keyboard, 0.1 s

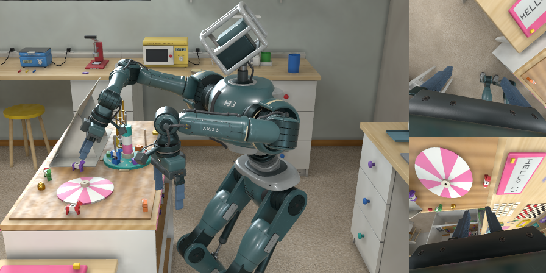R -407 675 1504, -47 88 -10, 23 1 -97, 34. L -93 632 1141, 0 100 0, -51 0 86, 110. Base. Camera 887, 0 38 93, 100 0 0

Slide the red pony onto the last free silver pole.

R> a8 f17 s12 e3
